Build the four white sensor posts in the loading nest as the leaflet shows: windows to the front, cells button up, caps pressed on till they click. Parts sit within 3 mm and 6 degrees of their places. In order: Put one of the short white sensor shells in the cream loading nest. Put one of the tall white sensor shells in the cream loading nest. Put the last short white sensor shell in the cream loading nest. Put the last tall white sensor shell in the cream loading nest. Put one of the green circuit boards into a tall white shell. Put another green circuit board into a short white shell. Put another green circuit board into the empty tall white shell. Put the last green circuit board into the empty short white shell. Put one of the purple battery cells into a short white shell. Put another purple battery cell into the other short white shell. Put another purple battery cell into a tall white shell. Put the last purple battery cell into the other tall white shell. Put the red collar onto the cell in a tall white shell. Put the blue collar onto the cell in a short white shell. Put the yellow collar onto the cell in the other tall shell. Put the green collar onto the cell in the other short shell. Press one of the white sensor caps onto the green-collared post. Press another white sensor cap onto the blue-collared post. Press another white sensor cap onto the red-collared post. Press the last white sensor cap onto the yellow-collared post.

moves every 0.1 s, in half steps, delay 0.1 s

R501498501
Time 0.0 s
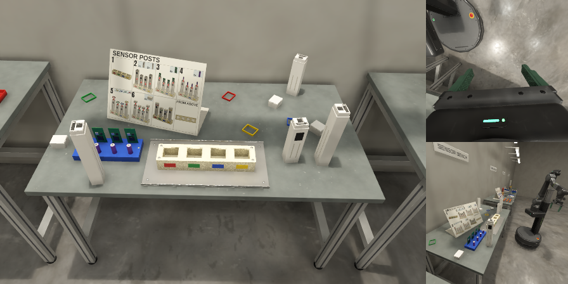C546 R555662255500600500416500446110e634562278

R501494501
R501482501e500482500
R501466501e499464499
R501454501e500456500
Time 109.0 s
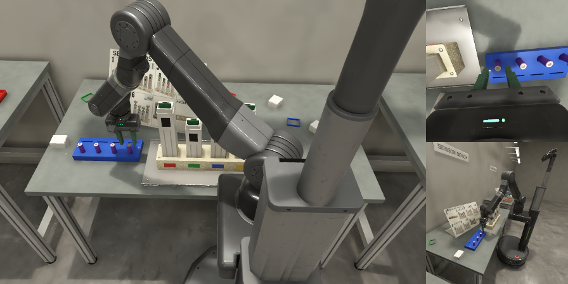C546 R423714450500600500400500501038e462580412

R501522499
R501520499500500500471
R500514500
R500506500
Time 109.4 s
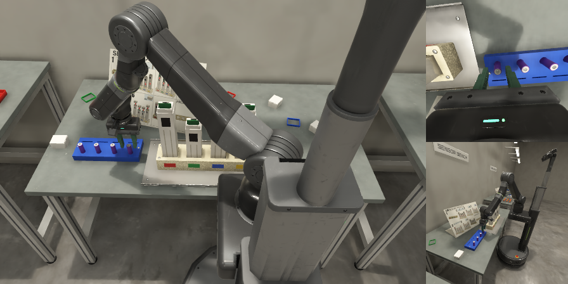C546 R423718450500600500400500501038e460583413

hold
hold
hold
hold
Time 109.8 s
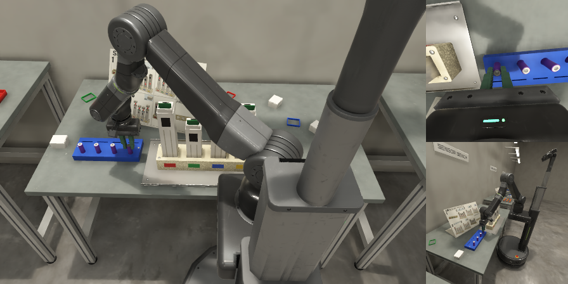C546 R423719450500600500400500501017e460584413

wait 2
R503484500
R501468501
R504454504
R511444508
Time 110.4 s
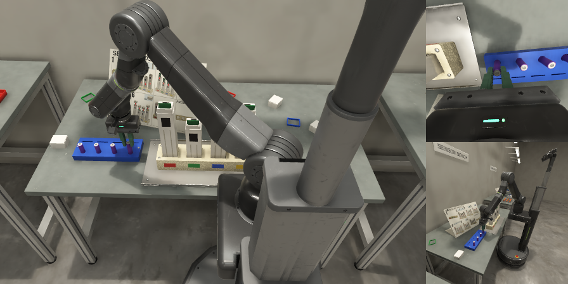C546 R423715451500600500400500501017e461582412

R526424517
R536406524
R543394528
R548394528
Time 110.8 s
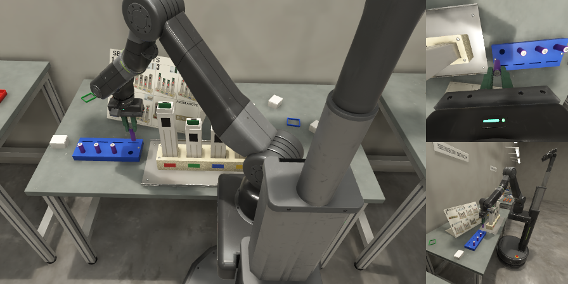C546 R429697455500600500400500501017e471571411

R556404526
R565420525
R584440528
R601456534
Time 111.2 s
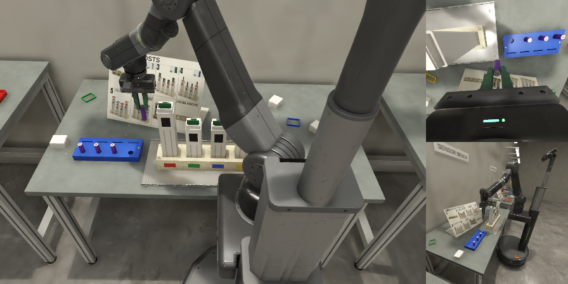C546 R442677461499600500400499501017e486558409

R614462529
R618460520
R617456503
R616454484
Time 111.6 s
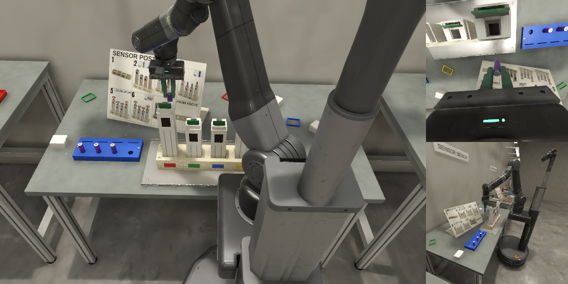C546 R467668467499600500400499501017e502549408

R614458463
R612466447
R605472438
R594480435
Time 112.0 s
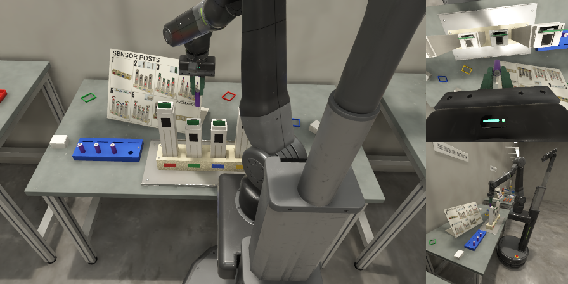C546 R492660458499600500400499501017e519541397

R573494442
R549508455
R528520474
R517526488
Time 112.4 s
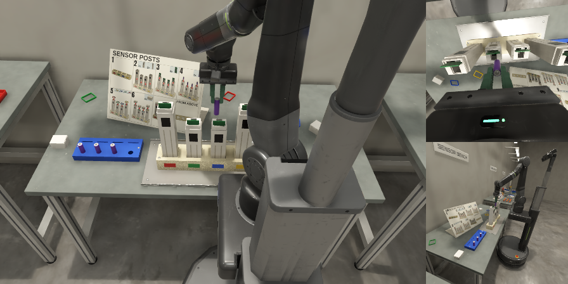C546 R506660446500600500400500501017e530537385

R508522497
R504512499
hold
hold
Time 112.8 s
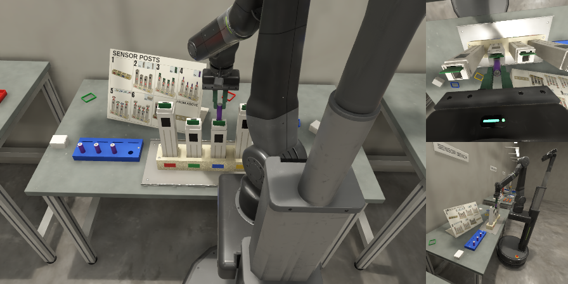C546 R508664446500600500400500501017e529537387

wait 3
R501502499
R500506497
R500508497
R501508499
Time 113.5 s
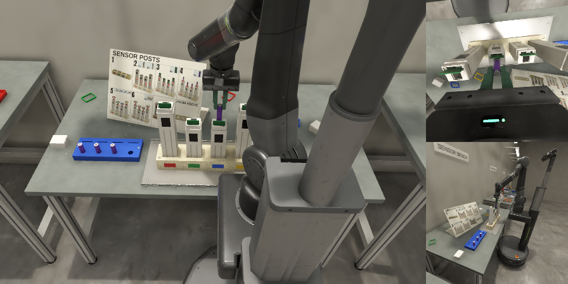C546 R508664445500600500400500501017e529537387

R501508499
R501508499
R501506499
R500506500
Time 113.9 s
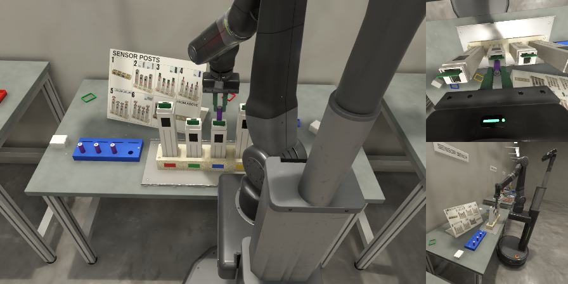C546 R508666445500600500400500501017e528538388

hold
R500502500
hold
hold
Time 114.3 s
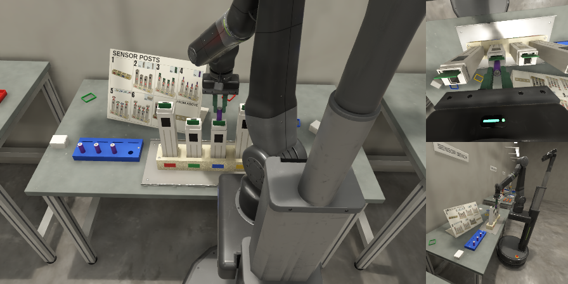C546 R508667445500600500400500501017e527538389

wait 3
R500500500
hold
hold
R500510500
R501522499
R501532499
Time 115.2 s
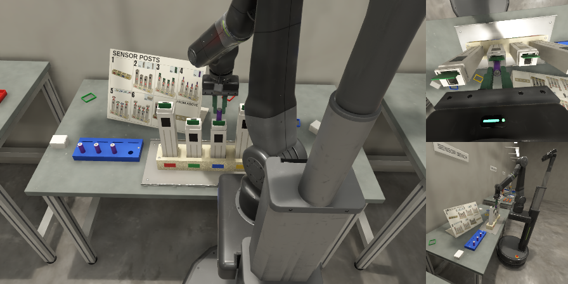C546 R507669445500600500400500501017e526538390

R501538499
R500534500
R500526500501500499500
R501516499
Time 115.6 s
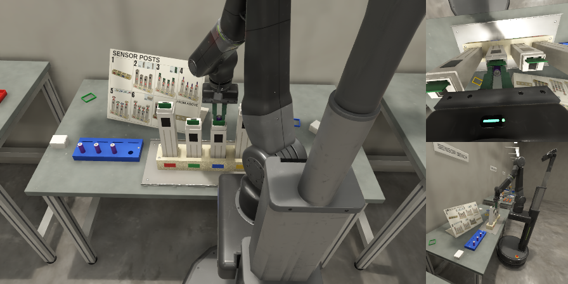C546 R507677445500600500400500501017e522540397

R501510499
hold
hold
R500502500
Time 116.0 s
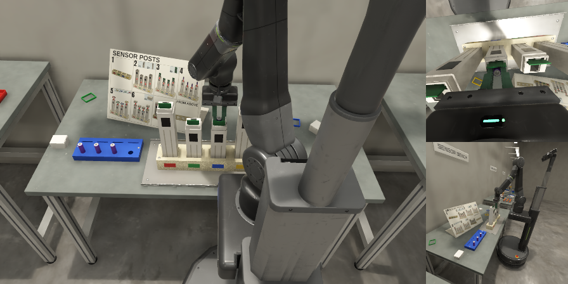C546 R508678445501600500400501501017e520541399

R501500499499500501515
hold
R501498499500500500500
hold
R500500500
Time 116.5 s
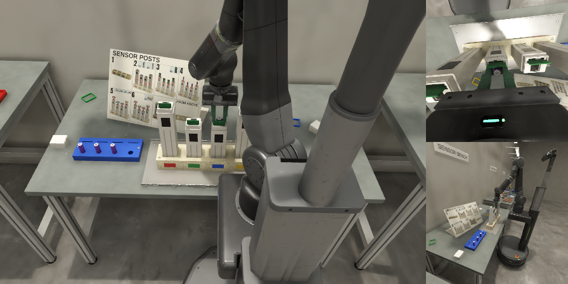C546 R508678445501600500400501501032e520541399

hold
hold
hold
R499480501
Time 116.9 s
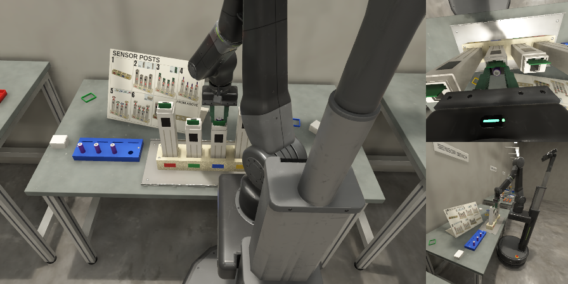C546 R507679445501600500400501501032e520541399

R494462506500500500506
R485460513
R471468524
R445486542
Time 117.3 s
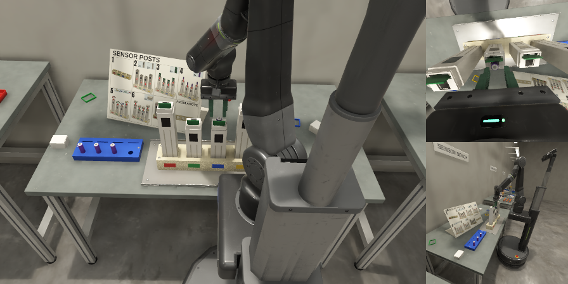C546 R506672447501600500400501501032e523540395

R423504556
R405522561
R398532557
R390538544
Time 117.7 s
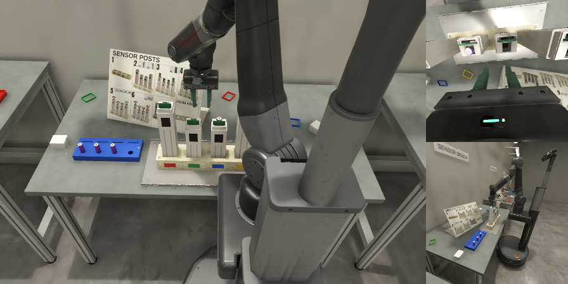C546 R490672458501600499400501501038e513544403

R383540531
R380542520
R381544510
R380550497
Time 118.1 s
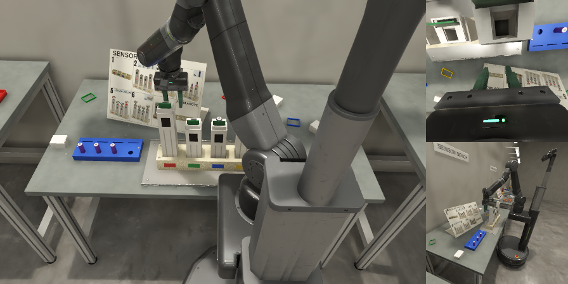C546 R464682467502600499400502501038e495555413

R378558488
R387562479
R395562470
R399562460501500504500
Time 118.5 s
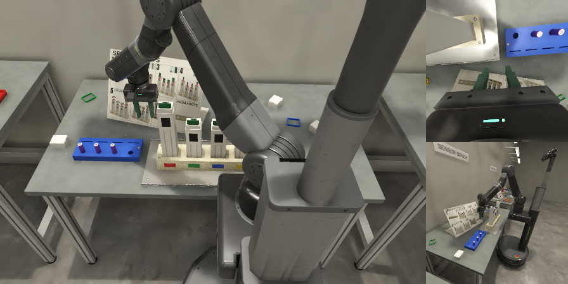C546 R437694465502600499400502501038e477568416

R402562455
R416554455
R434542459
R456528468
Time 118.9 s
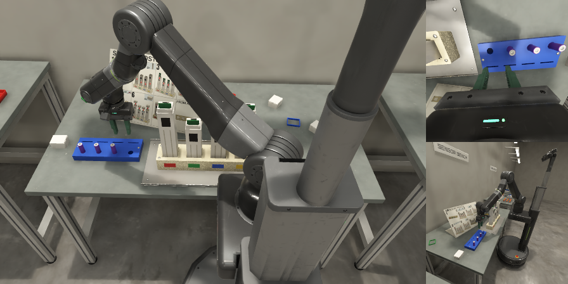C546 R415708456501600500400501501038e462581413

R473520479
R484512487
R491506492
R496500496
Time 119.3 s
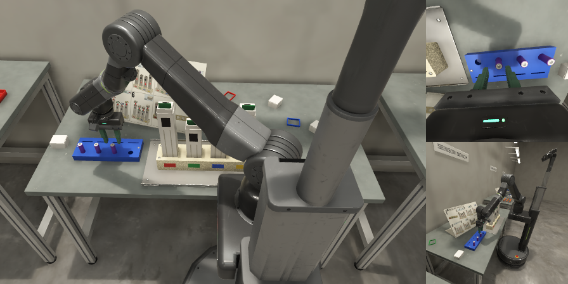C546 R408713451500600500400500501038e456587410

hold
R503498500
hold
hold
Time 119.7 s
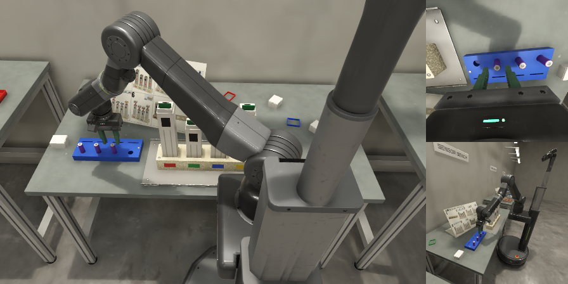C546 R407714451500600500400500501038e456587410

hold
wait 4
R503508497
R503518497500498500500
R501520499
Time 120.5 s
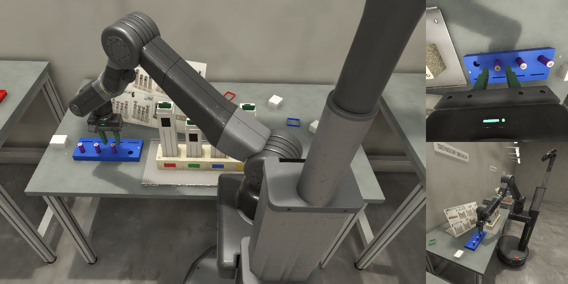C546 R407715451500600500400500501038e456587410

R499516499500500500471
R500512497
R500508497
R501504499
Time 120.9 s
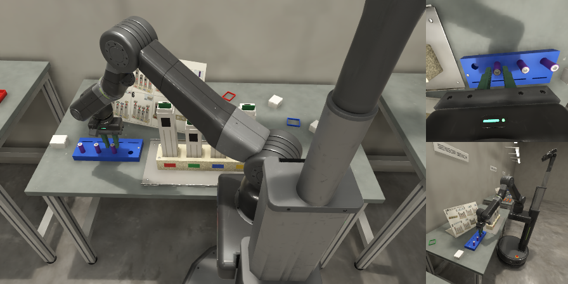C546 R407719450500600500400500500017e454590411

hold
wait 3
R503488500
R506472500
R511454500
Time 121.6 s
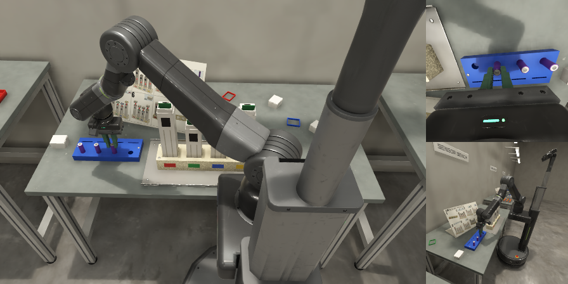C546 R407717451500600500400500500017e455590411

R521440498
R545424499
R565412505
R577408516
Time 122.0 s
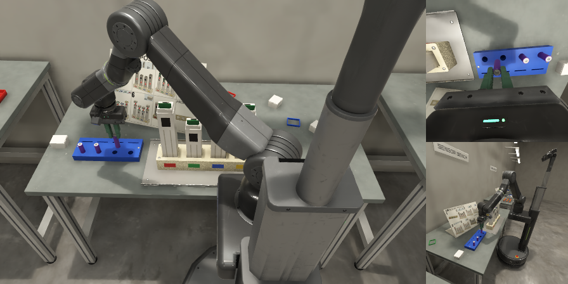C546 R414703451500600500400500500017e461579409

R580408524
R581404529
R584404531
R594418535
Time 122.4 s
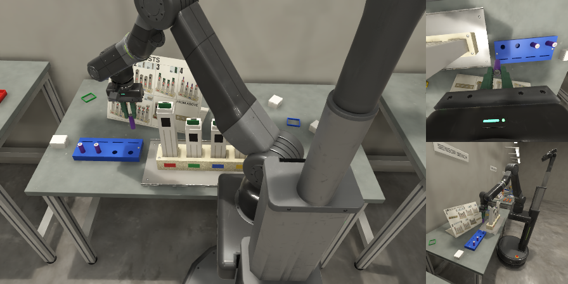C546 R432682456500600500400500500017e478563408

R604434542
R611444541
R615450531
R615454508
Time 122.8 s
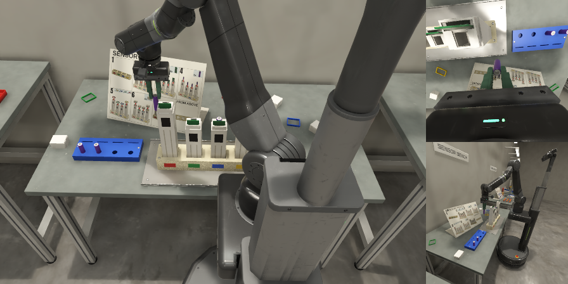C546 R455668465500600500400500500017e496552407

R610456481
R598462450
R585470427
R563486427
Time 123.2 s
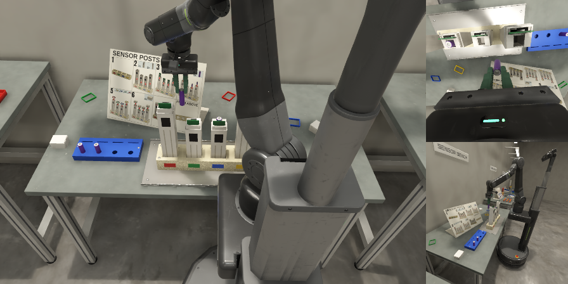C546 R478659458500600500400500500017e513543399

R540502441
R519518463
R508526480
R506522491
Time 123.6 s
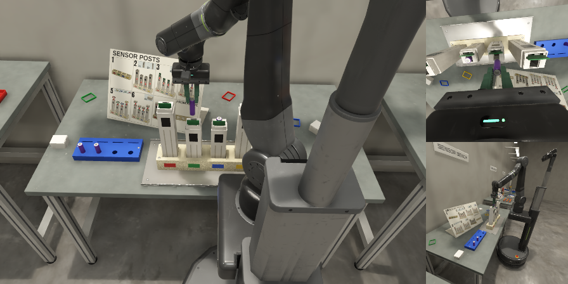C546 R485661447500600500400500500017e521539389

R504512496
hold
hold
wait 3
R501502499
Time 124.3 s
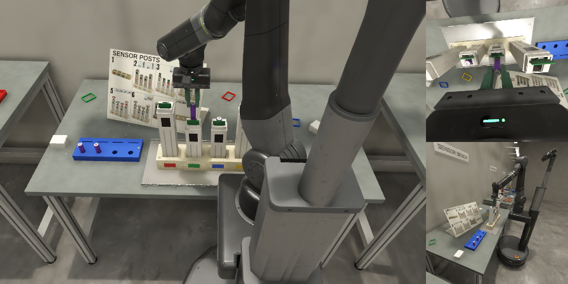C546 R486663446500600500400500500017e520539390

R503506497499502499500
R503508497
R501508499
R501508499
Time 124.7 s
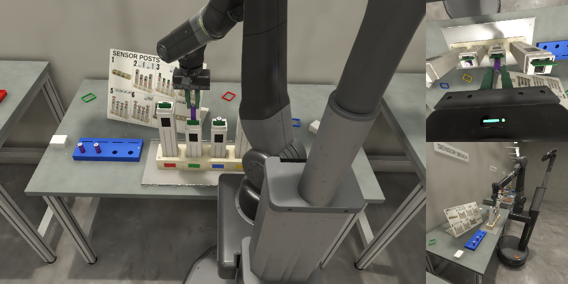C546 R486665446501600499400501501017e519539391

R501508499
R501506499
R501506499
R501504499
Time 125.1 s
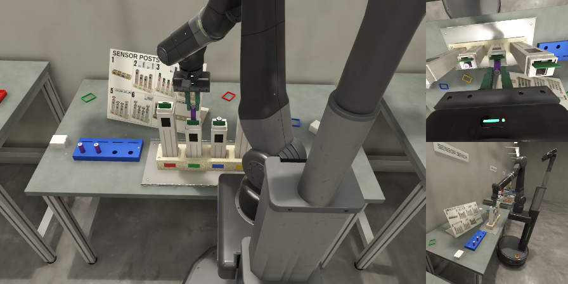C546 R486666446501600499400501501017e518540392

R501502499
hold
hold
R500510500
R500522500
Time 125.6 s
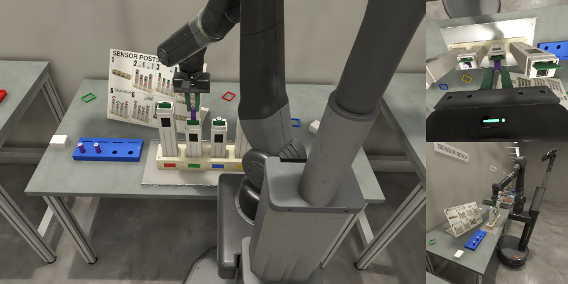C546 R486667446501600499400501501017e518540393

R500532500
R501538499
R503534497
R503524497
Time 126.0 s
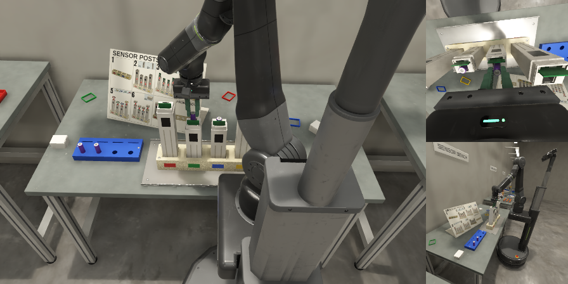C546 R486674446501600499400501501017e513542397

R501514499
R501508499
R501504499
hold
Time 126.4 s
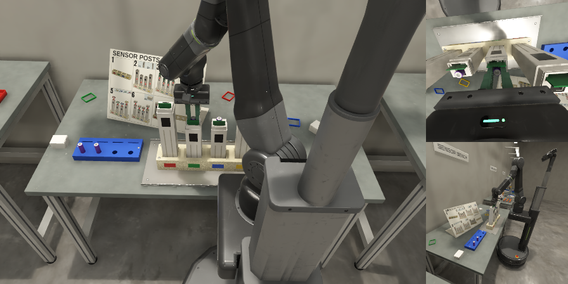C546 R486678446501600499400501501017e510543399

hold
R503500500
R503498500500500500515
hold
R501498499
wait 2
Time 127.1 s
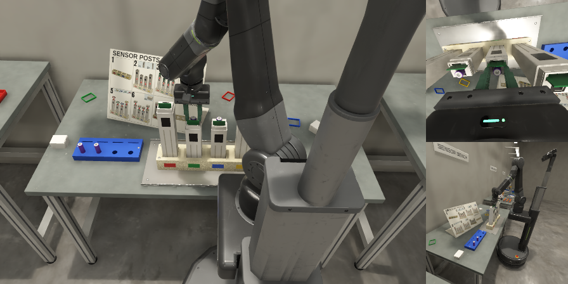C546 R486678446501600499400501501032e511543399

hold
R501480501
R497458506500500500506
R490436519
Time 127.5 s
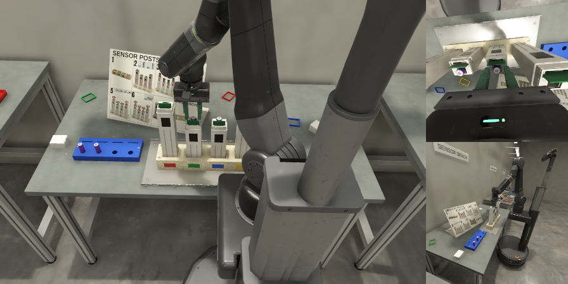C546 R486675446501600499400501501032e512543398

R481424531
R474432536
R468454539
R455486546
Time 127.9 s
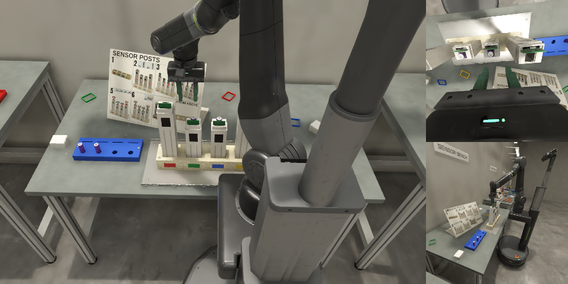C546 R481660453501600499400501501038e517540394

R441516549
R420540548
R404552541501500501500
R394556520
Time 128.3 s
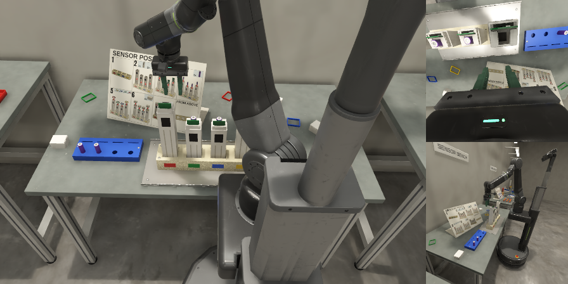C546 R465665464501600499400502501038e506546403

R391556500
R392558482
R396560469
R400562465
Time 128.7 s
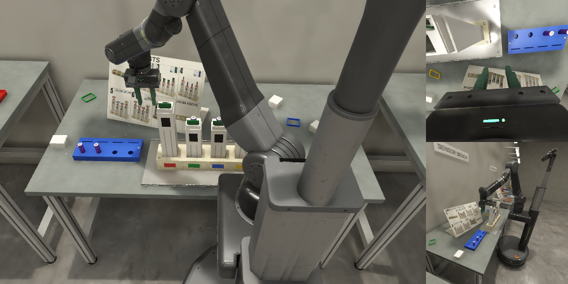C546 R441678463502600499400502501038e488557410

R405566463
R403570462500498503500
R402572463
R401572470
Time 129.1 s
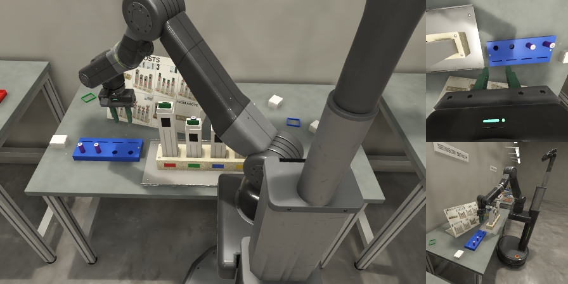C546 R419694456501600499400501501038e471570410

R404568479
R414558486
R428546491
R449532495
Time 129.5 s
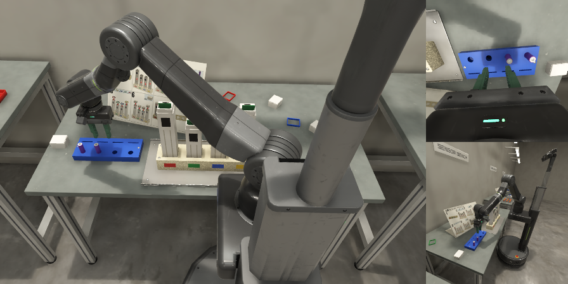C546 R398708452501600499400501501038e455587409

R467520496
R483510497
R491508497501500501500
hold
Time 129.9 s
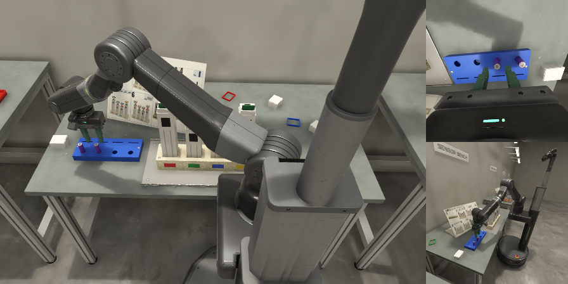C546 R391713451501600500400501501038e450596409

hold
hold
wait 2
R503510497
R504520496
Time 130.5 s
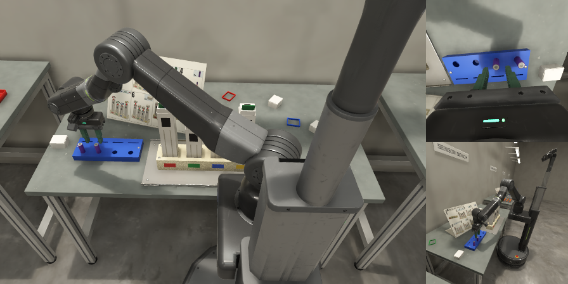C546 R391713451500600500400500501038e450596409

R504522499
R504520499500500500471
R504514499
R501508499
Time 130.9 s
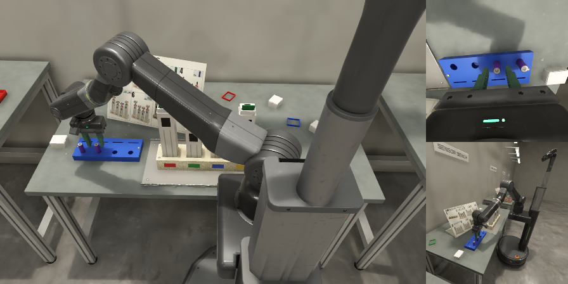C546 R392718451501600500400501501038e449599409

hold
hold
hold
hold
